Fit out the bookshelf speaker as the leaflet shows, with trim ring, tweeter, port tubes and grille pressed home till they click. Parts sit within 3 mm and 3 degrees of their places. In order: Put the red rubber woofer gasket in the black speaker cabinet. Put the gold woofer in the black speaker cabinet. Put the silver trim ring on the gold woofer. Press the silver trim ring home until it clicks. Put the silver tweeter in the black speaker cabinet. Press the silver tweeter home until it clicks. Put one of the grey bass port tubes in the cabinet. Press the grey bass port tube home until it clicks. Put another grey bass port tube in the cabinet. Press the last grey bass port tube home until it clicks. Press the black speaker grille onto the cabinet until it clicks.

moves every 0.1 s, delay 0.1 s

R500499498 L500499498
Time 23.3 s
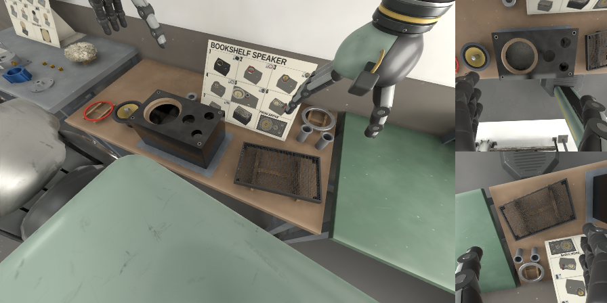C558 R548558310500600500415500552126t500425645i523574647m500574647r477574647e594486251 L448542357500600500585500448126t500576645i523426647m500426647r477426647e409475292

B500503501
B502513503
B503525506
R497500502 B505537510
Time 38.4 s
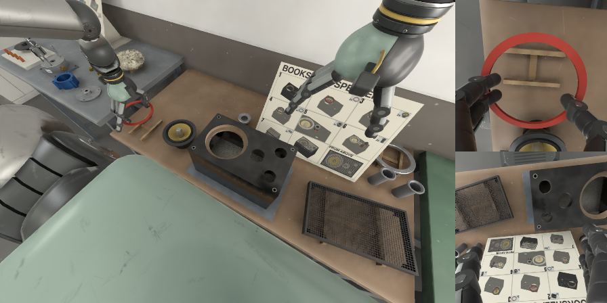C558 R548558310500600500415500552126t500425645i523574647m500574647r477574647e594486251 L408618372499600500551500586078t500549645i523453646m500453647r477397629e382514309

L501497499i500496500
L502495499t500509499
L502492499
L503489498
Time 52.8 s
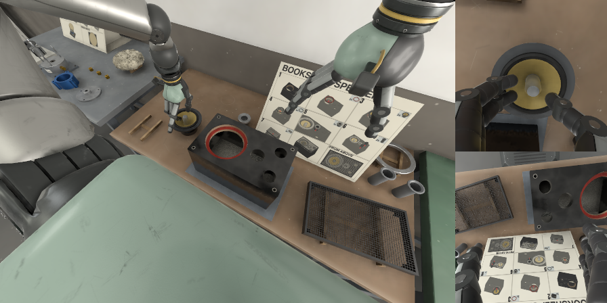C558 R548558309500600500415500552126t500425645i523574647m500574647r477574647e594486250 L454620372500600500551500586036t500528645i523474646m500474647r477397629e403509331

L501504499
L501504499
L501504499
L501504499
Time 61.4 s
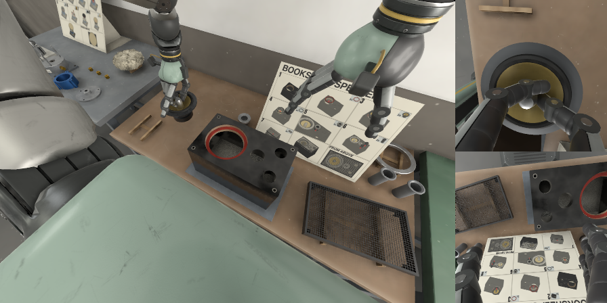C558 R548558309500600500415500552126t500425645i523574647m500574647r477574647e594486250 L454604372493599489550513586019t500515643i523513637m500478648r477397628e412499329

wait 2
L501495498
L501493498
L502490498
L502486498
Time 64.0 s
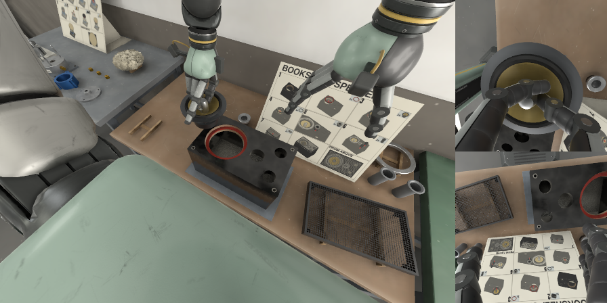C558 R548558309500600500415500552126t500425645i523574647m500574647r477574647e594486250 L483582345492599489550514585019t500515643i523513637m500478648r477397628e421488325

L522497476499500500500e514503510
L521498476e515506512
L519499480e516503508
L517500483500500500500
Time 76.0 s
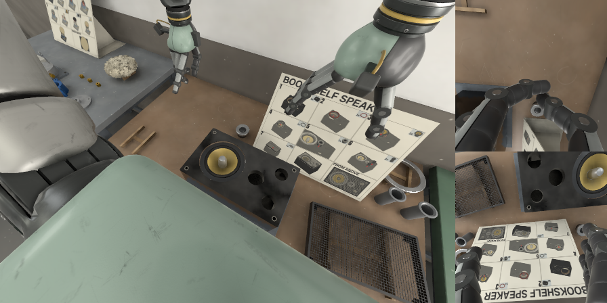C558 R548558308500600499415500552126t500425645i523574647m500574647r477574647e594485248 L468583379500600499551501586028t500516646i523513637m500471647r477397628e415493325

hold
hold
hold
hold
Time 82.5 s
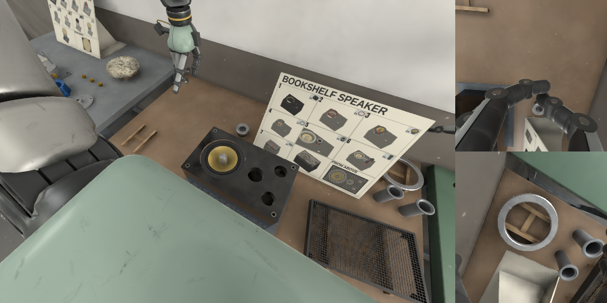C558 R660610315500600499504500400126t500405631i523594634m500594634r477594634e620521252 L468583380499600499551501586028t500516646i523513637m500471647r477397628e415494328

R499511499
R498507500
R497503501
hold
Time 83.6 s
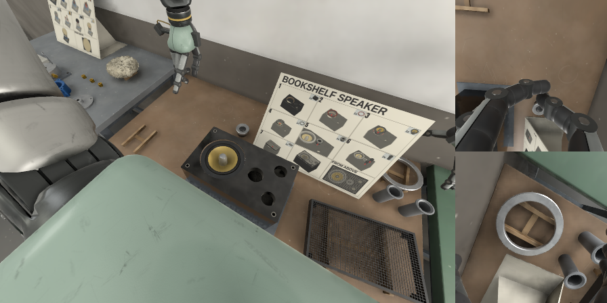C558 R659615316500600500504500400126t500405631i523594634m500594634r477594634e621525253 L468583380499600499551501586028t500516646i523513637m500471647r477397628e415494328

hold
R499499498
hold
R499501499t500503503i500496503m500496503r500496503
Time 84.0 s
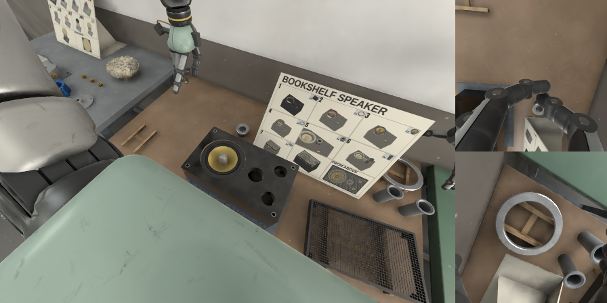C558 R659615316500600500504500400126t500405631i523594634m500594634r477594634e621525253 L468583380499600499551501586028t500516646i523513637m500471647r477397628e415494328

R499503500t500503502i500498501m500498501r500498501
R499504500t500501500i500499500m500499500r500499500
R499504499t500502501i500501499m500501499r500501499
R499505499t500509506i500496502m500496502r500496502
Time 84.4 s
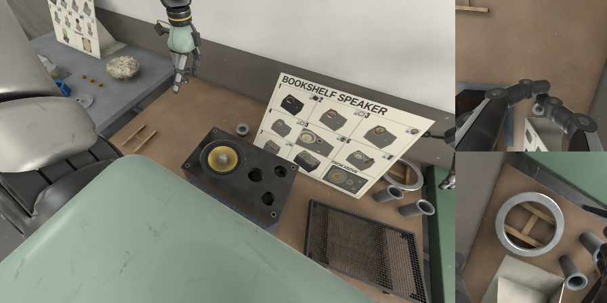C558 R659617317500600500504500400126t500407633i523592634m500592634r477592634e621526253 L468583380499600499551501586028t500516646i523513637m500471647r477397628e415494328

R498505499t500516510i500492505m500492505r500492505
R498505499t500498499i500500501m500500501r500500501
R498505498t500496498i500501500m500501500r500501500
R499505499
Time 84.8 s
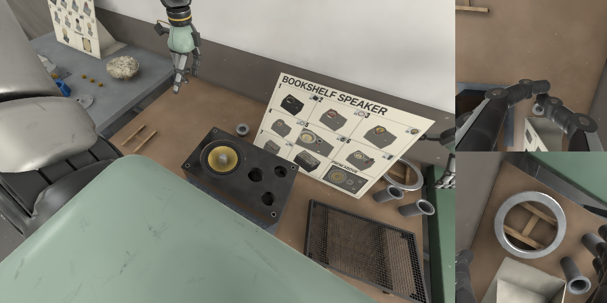C558 R659619317500600500504500400126t500414638i523589637m500589637r477589637e622527253 L468583380499600499551501586028t500516646i523513637m500471647r477397628e415494328

R499505499
R499505499
R499505499
R500504499
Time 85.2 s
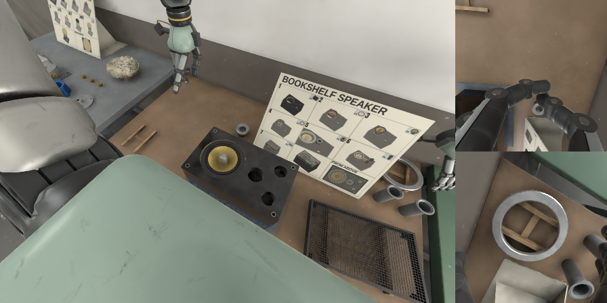C558 R658622317500600500504500400126t500409635i523590636m500590636r477590636e622529254 L468583380499600499551501586028t500516646i523513637m500471647r477397628e415494328

R500505499
R499505500e500510503
R499505500
R500504499
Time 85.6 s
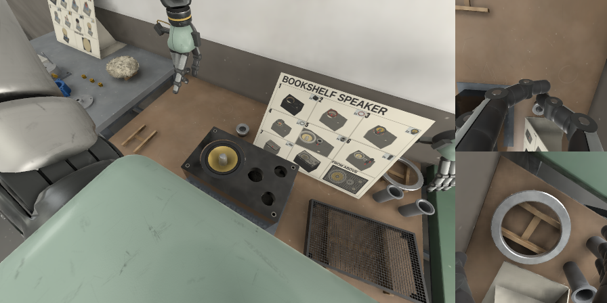C558 R658624317500600500504500400126t500409635i523590636m500590636r477590636e622531254 L468583380500600499551501586028t500516646i523513637m500471647r477397628e415494328

R499505498
R499505498
R499505498
R499505498
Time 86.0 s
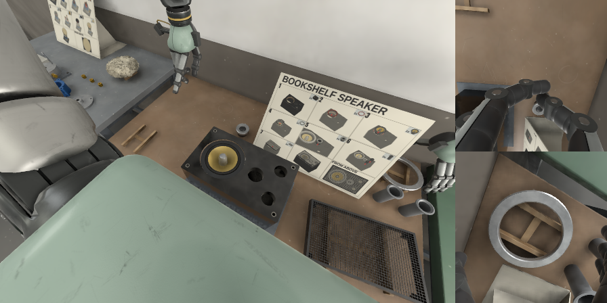C558 R658626317500600500504500400126t500409635i523590636m500590636r477590636e623532254 L468583380499600499551501586028t500516646i523513637m500471647r477397628e415494328

R499505498
R499505498
R499505498
R499505499
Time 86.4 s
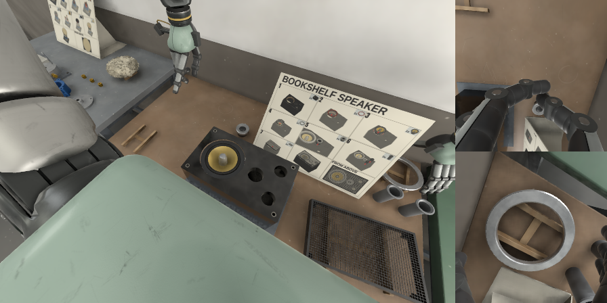C558 R658629317500600500504500400126t500409635i523590636m500590636r477590636e623534254 L468583380499600499551501586028t500516646i523513637m500471647r477397628e415494328

R500505499
R500505499
R500505499
R499505499
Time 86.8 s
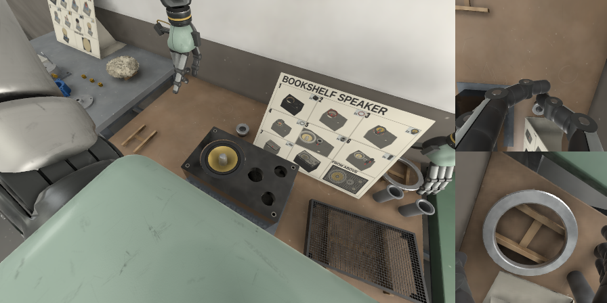C558 R658631317500600500504500400126t500409635i523590636m500590636r477590636e623535254 L468583380499600499551501586028t500516646i523513637m500471647r477397628e415494328

R499505499
R499505499501500500500
R500505499e500510502
R500505499e499512504
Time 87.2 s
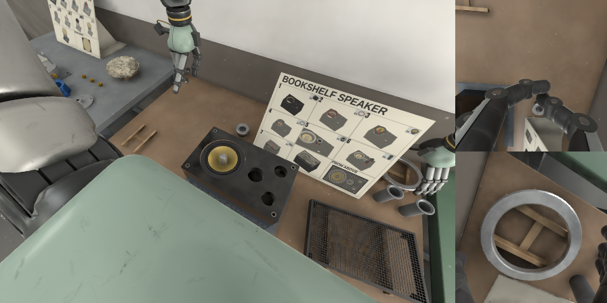C558 R658634317500600500504500400126t500409635i523590636m500590636r477590636e623538254 L468583380500600499551501586028t500516646i523513637m500471647r477397628e415494328

R500505499
R499504499
R499504499
R499504499
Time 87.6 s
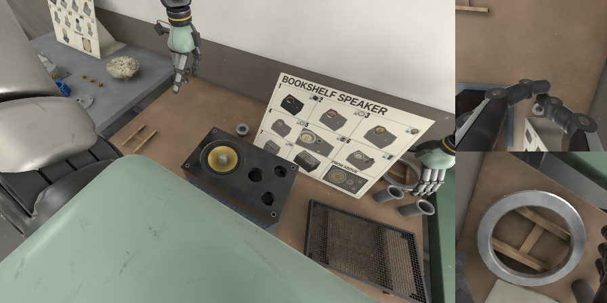C558 R658637317500600500504500400126t500409635i523590636m500590636r477590636e623540255 L468583380499600499551501586028t500516646i523513637m500471647r477397628e415494328

R499505498
R500505498
R501505498
hold
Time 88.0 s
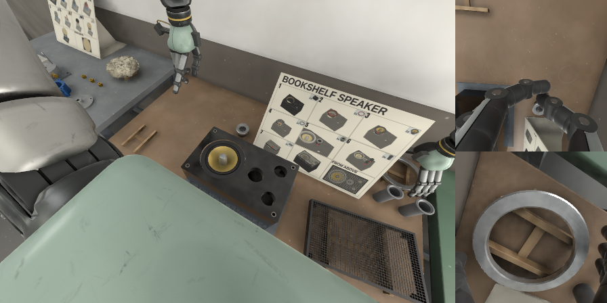C558 R658639317500600500504500400126t500409635i523590636m500590636r477590636e624541255 L468583380499600499551501586028t500516646i523513637m500471647r477397628e415494328

hold
R499499499
hold
Rt500502502i500499501m500499501r500499501
Rt500506504i500495503m500495503r500495503
R500500498t500507505i500492506m500492506r500492506
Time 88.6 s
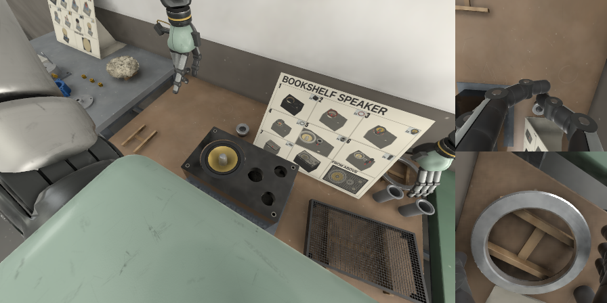C558 R658639317500600500504500400126t500410636i523589637m500589637r477589637e623542255 L468583380499600499551501586028t500516646i523513637m500471647r477397628e415494328

Rt500509505i500489507m500489507r500489507
Rt500507504i500495503m500495503r500495503
Rt500506504i500495503m500495503r500495503
Rt500503502i500499500m500498501r500499500
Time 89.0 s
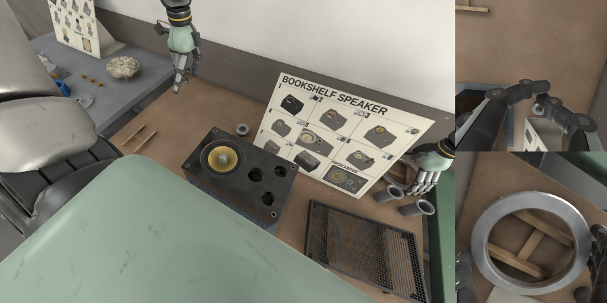C558 R659640317500600500504500400126t500416640i523581643m500582642r477581643e624542255 L468583380499600499551501586028t500516646i523513637m500471647r477397628e415494328

Rt500508504i500497502m500495503r500497502
Rt500514505i500494502m500491503r500494502
Rt500514506m500491504r500494503
R499500499t500514506i500492503m500488505r500491504
Ri500494503
Rr500492503
Rr500493503
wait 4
R499495498t500513505i500495502m500490504r500494502
R499489498
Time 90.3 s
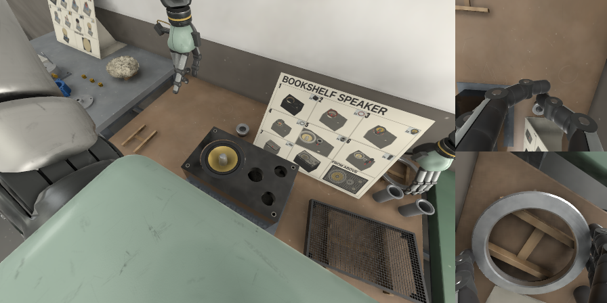C558 R659639317500600500504500400126t500418641i523577644m500581643r477578644e624541255 L468583380499600499551501586028t500516646i523513637m500471647r477397628e415494328

R500480498
R500474497
R502471496t500514506
R503473495m500489505r500494503
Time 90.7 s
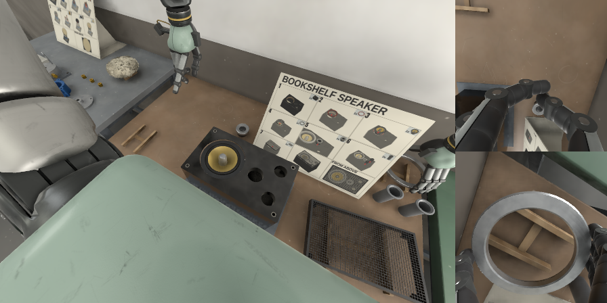C558 R659632316500600501504501400126t500418641i523577644m500581643r477578644e624537253 L468583380499600499551501586028t500516646i523513637m500471647r477397628e415494328

R504474495
R504475494
R504479495m500489504
R502486497t500512505m500490504r500494502
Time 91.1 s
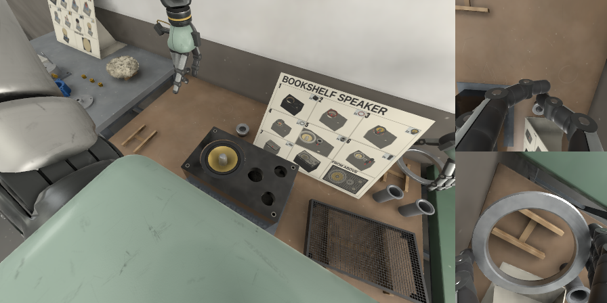C558 R661621315500600501504501400126t500418641i523577644m500581643r477578644e624531251 L468583380499600499551501586028t500516646i523513637m500471647r477397628e415494328

R501492499t500511505i500496502r500495502
Rm500491504
hold
Rt500511505
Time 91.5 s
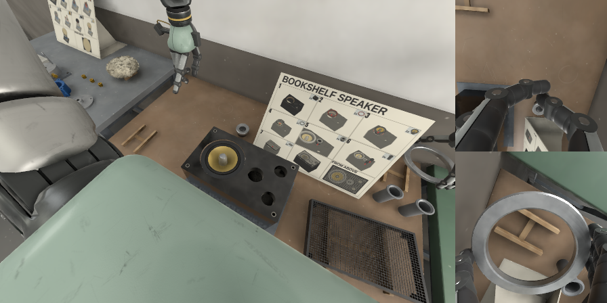C558 R662617315500600501504501400126t500418641i523577644m500581643r477578644e623529251 L468583380499600499551501586028t500516646i523513637m500471647r477397628e415494328

R499499498t500510505i500497501r500496502
R499498498
R499497497t500510504m500492503
R498495495t500509504i500498501r500497501
R498493493t500508504m500493503
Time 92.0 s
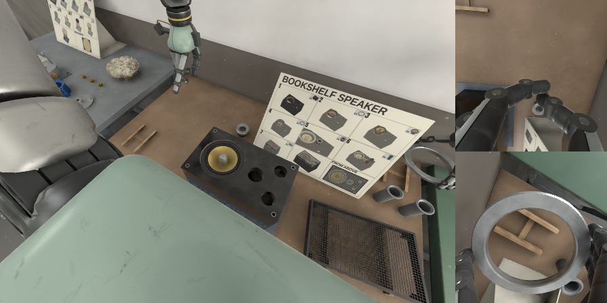C558 R661617314500600500504500400126t500418641i523577644m500581643r477578644e624529251 L468583380499600499551501586028t500516646i523513637m500471647r477397628e415494328

R498490490t500510504i500497501m500492503r500496501
R497488488t500512505i500496502m500491504r500495502
R496487487
R495485485t500513505m500490504r500494502
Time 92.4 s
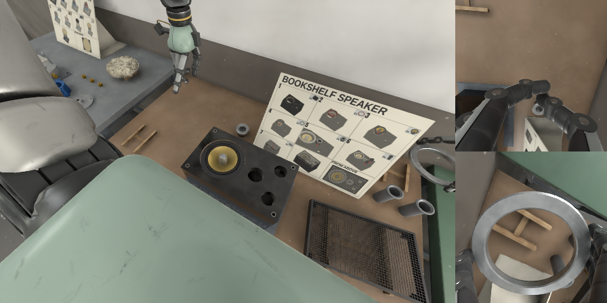C558 R661612310500600501504501400126t500418641i523578644m500581643r477578644e626526246 L468583380499600499551501586028t500516646i523513637m500471647r477397628e415494328

R494483483t500513506i500494502m500489505r500494503
R492482481e503487482
R489483479r500494503e502484479
R485485478i500496501e503487477
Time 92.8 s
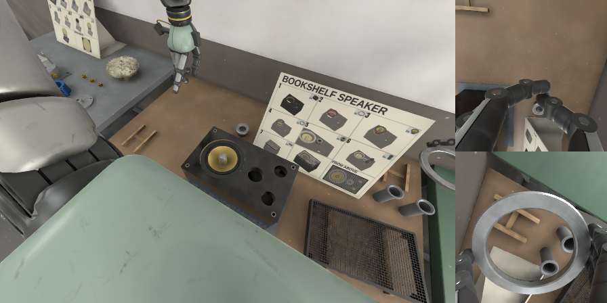C558 R658605303500600501504501400126t500418641i523577645m500580643r477578644e628521237 L468583380499600499551501586028t500516646i523513637m500471647r477397628e415494328

R481488477t500511505i500498501m500491504r500496502
R477489474t500510504m500492503r500497501e503490472
R472490473t500509504i500499501e501488470
R468490471t500508504m500492503r500497501
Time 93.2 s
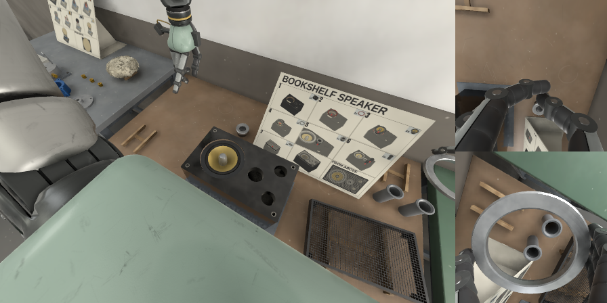C558 R649600293500600501504501400126t500418641i523578644m500581643r477578644e630516224 L468583380499600499551501586028t500516646i523513637m500471647r477397628e415494328

R467490470
R469491471i500497501e500496473
R469492471e497493474
R469493472e498497476
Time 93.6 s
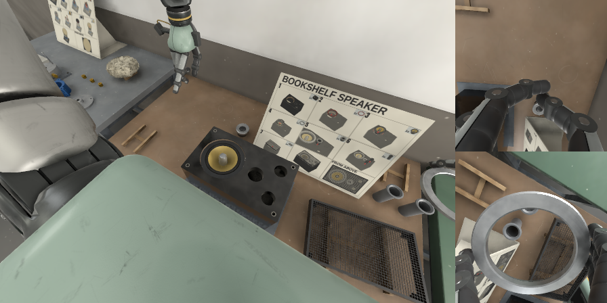C558 R635597280501600501504501400126t500417641i523577644m500580643r477578644e630514209 L468583380499600499551501586028t500516646i523513637m500471647r477397628e415494328

R468493474e499501479
R467493476
R466494483
R464495492e495490501
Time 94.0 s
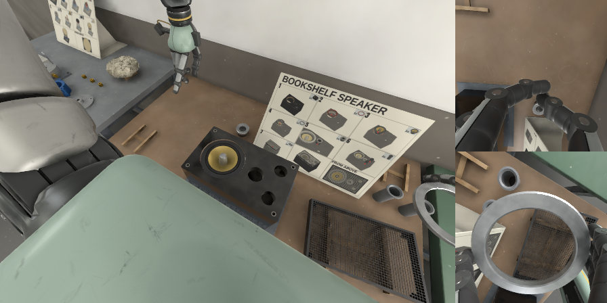C558 R619594269501600501504501400126t500417641i523577644m500580643r477578644e630514197 L468583380499600499551501586028t500516646i523513637m500471647r477397628e416494328

R463496501e491480512
R463498508e492480519
R461499513
R461500515
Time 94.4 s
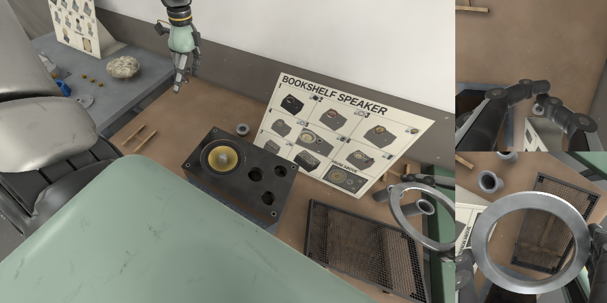C558 R605593271501600500504500400126t500417641i523577644m500580643r477578644e627508200 L468583381499600499551501586028t500516646i523513637m500471647r477397628e416494328

R461499514
R461498513
R460498513e487485532
R460498512e485486532
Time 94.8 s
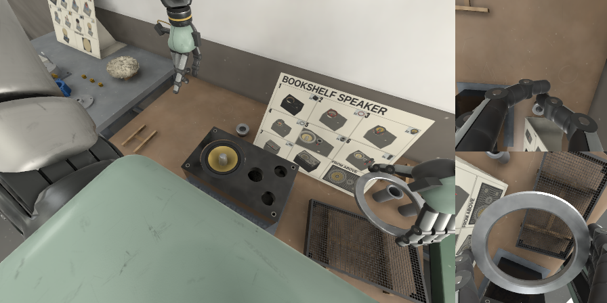C558 R586593278501600500504500400126t500417641i523577644m500580643r477578644e622500217 L468583380499600499551501586028t500516646i523513637m500471647r477397628e416494328

R460499512e488493534
R460499513500500501500
R461499515
R463500517
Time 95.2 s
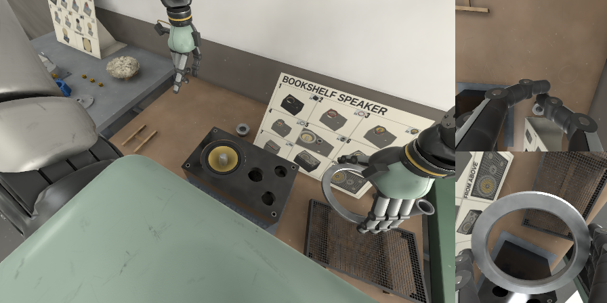C558 R571593284501600500504500400126t500417641i523577644m500580643r477578644e618497228 L468583380499600499551501586028t500516646i523513637m500471647r477397628e416494328

R462500516
R461499514e475493533
R461498513
R462497513
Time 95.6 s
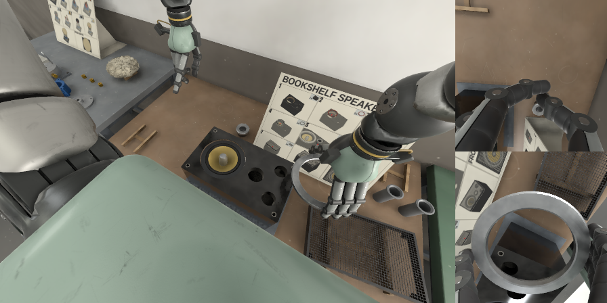C558 R552593291500600500504500400126t500417641i523577644m500580643r477578644e606493246 L468583380499600499551501586028t500516646i523513637m500471647r477397628e416494328

R462498513
R462499513
R461500513500500500500
R460500512e466498525
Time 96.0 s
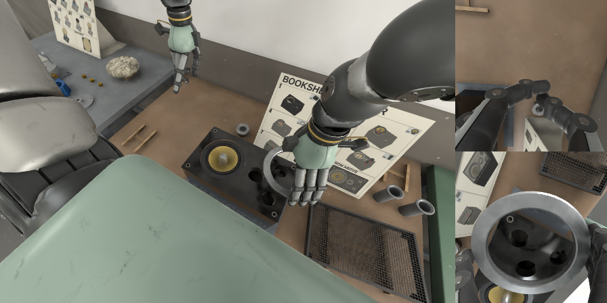C558 R537592297500600500504500400126t500417641i523577644m500580643r477578644e597492256 L468583380499600499551501586028t500516646i523513637m500471647r477397628e416494328

R459499510
R459497510
R462497510
R465499510
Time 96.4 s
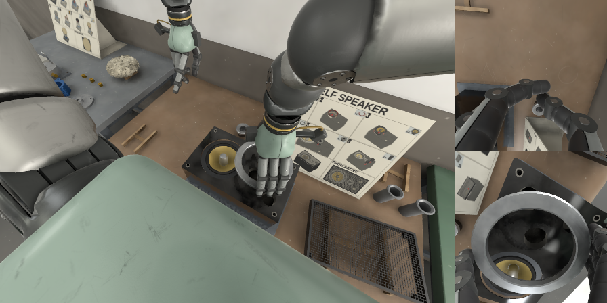C558 R519592302501600499504499400126t500417641i523577644m500580643r477578644e582491266 L468583380500600499551501586028t500516646i523513637m500471647r477397628e416494328

R468500510
R469500511
R472501511
R477502510e476503508
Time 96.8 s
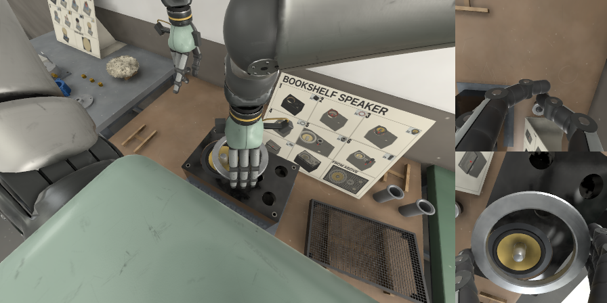C558 R505592308501600499504499400126t500417641i523577644m500580643r477578644e569493273 L468583380499600499551501586028t500516646i523513637m500471647r477397628e416494328

R483505507e481503506
R486507505
R489509504
R492509503
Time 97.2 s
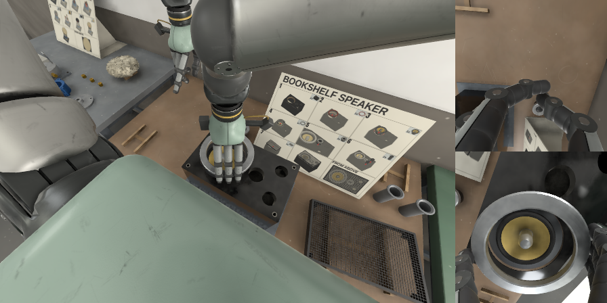C558 R497595311501600499504499400126t500417641i523577644m500580643r477578644e560495276 L468583380500600499551501586028t500516646i523513637m500471647r477397628e417494328

R494508502
R496506501
R498503500
R499501499
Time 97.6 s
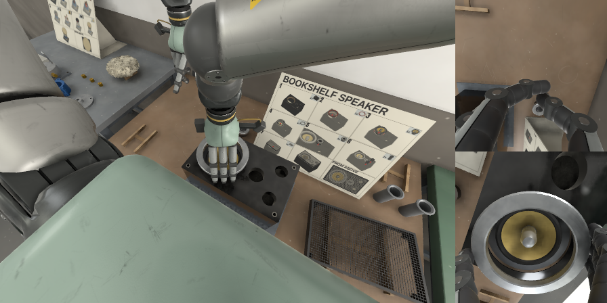C558 R495599313501600499504499400126t500417641i523577644m500580643r477578644e557497278 L468583380500600499551501586028t500516646i523513637m500471647r477397628e417494328

hold
hold
hold
R501501499
R501503500
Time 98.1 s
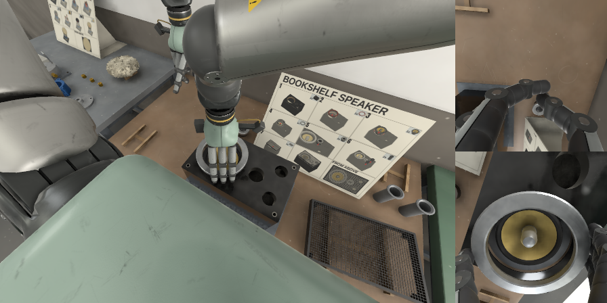C558 R495599313500600500504500400126t500417641i523577644m500580643r477578644e556497278 L468583380500600499551501586028t500516646i523513637m500471647r477397628e416494328

R502504500
R502504500
R502505500
R501506500
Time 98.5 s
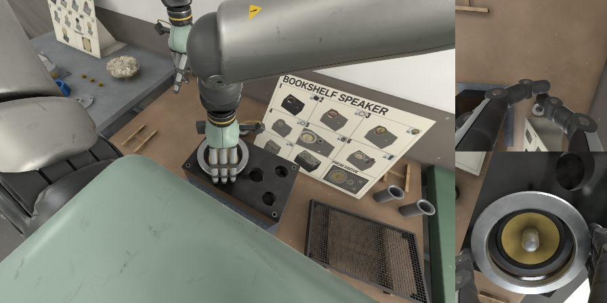C558 R495601313500600500504500400126t500417641i523577644m500580643r477578644e556499279 L468583380500600499551501586028t500516646i523513637m500471647r477397628e416494328

R501504499
R501502499
hold
hold
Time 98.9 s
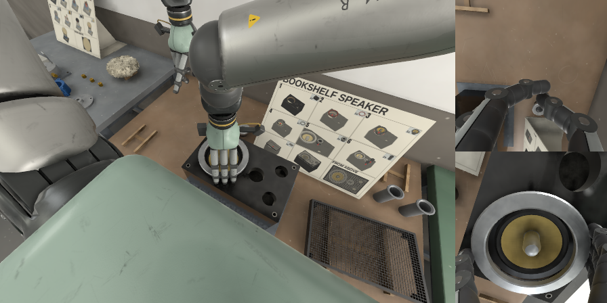C558 R496603314500600500504500400126t500417641i523577644m500580643r477578644e556500280 L468583380500600499551501586028t500516646i523513637m500471647r477397628e416494328

Rt500508503
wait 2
R500500498t500510505i500497501m500490504r500495502
R499500498t500513506i500495502m500489505r500494503
R499500499r500494502
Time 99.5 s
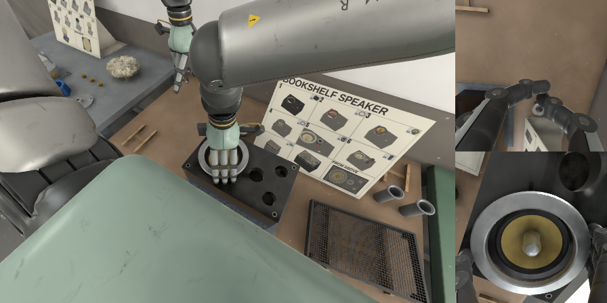C558 R495603314500600500504500400126t500417640i523577644m500580643r477578644e556500280 L468583380500600499551501586028t500516646i523513637m500471647r477397628e416494328

R499500499t500515507m500488505r500493503
Rt500513506r500494502
R501500498t500511505i500497502m500489504r500496502
R501500498t500510504i500497501m500490503
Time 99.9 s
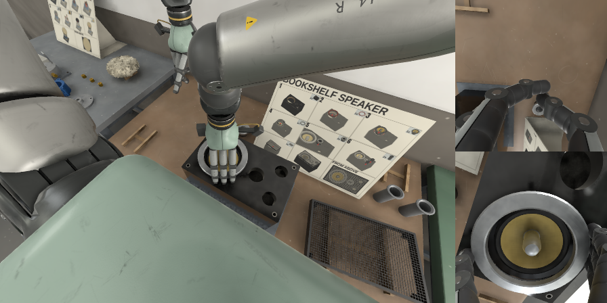C558 R495604314500600500504500400126t500417641i523577645m500580644r477577645e556500280 L468583380500600499551501586028t500516646i523513637m500471647r477397628e416494328

R501501498t500508504i500498501m500491503r500497501
Rt500507503m500492503r500497501
R500501498t500508504
Rt500510505m500492504
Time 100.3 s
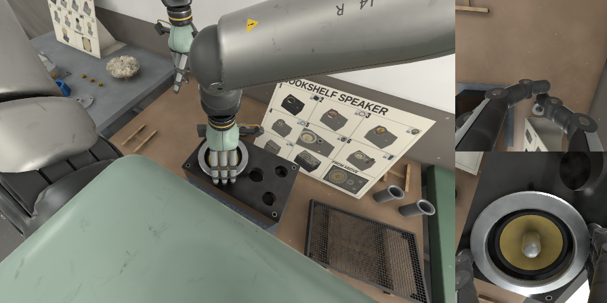C558 R495604314500600500504500400126t500416640i523577645m500579643r477577644e556500280 L468583380500600499551501586028t500516646i523513637m500471647r477397628e416494328

Rt500511505i500497501
Rm500491504r500496502
Rm500490504
hold
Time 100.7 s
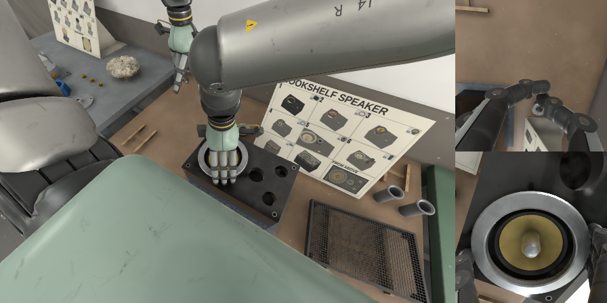C558 R495604313500600499504499400126t500417641i523577644m500580643r477578644e556501280 L468583380500600499551501586028t500516646i523513637m500471647r477397628e416494328

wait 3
Rt500506503i500498501m500494503r500497501
Rt500501500i500499500m500499500r500499500
Rt500499500i500501500m500501500r500501500
Rt500499499i500501499m500501499r500501499
Ri500502499r500501499
Rt500499499m500501499r500501499
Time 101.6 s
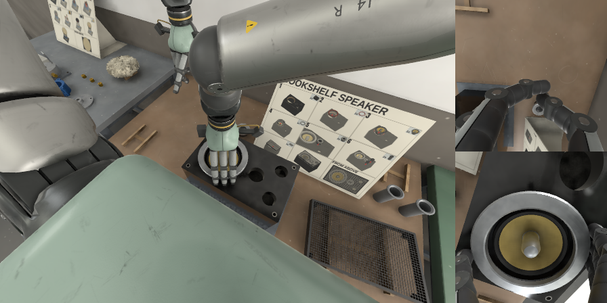C558 R495604313500600499504499400126t500415640i523578644m500582643r477579644e556501280 L468583380500600499551501586028t500516646i523513637m500471647r477397628e416494328

Rt500496497i500505497m500504497r500505497
Ri500505497
Rt500497498m500503498r500503498
Rt500499500r500502499
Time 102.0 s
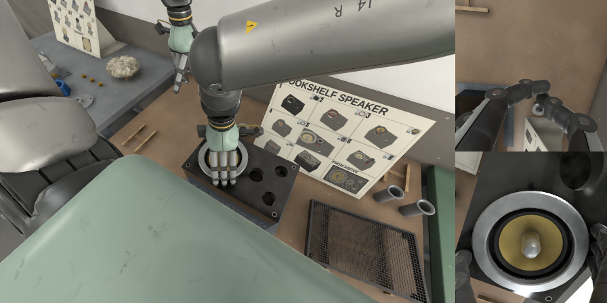C558 R495604313500600500504500400126t500413638i523582641m500584640r477582641e556501280 L468583380500600499551501586028t500516646i523513637m500471647r477397628e416494328

Rt500501500
Rt500501501i500501500m500499500
hold
Ri500501500r500501500
hold
R501498499t500501500m500501500
R501495499
R501492498
R500490499
